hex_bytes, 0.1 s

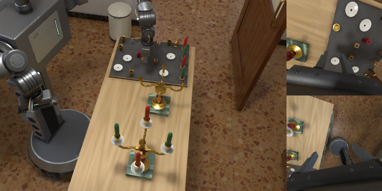R -363 960 630, 0 100 0, -94 0 -34, 110. L 60 1212 1215, 0 100 0, 10 0 100, 40. Base. Camera 2200, 3 79 61, 100 -4 0

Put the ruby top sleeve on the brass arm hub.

80080080080080080000085A91D85E8038037EAA22800800800
